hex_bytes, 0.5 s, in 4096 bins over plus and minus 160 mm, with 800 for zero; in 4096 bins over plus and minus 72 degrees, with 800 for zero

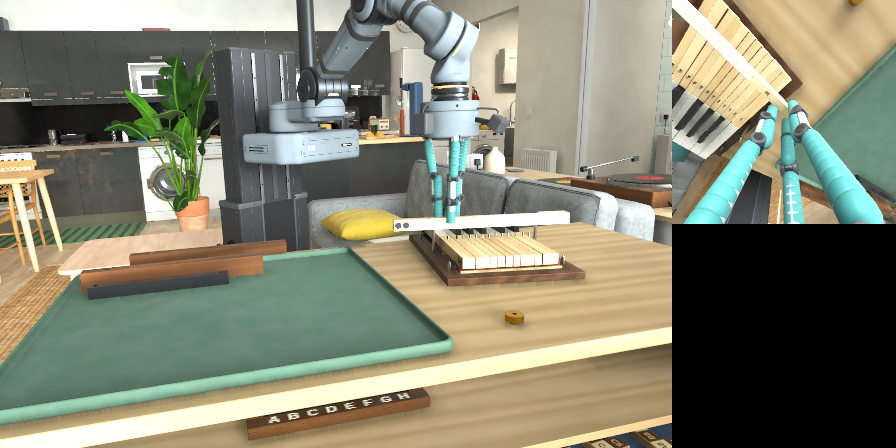R 195 181 882, 0 100 0, 5 0 -100, 20. Base. Camera 303, -1 21 98, 100 4 0

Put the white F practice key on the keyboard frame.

91175F7DA7FF7FF5C3EA8800800800
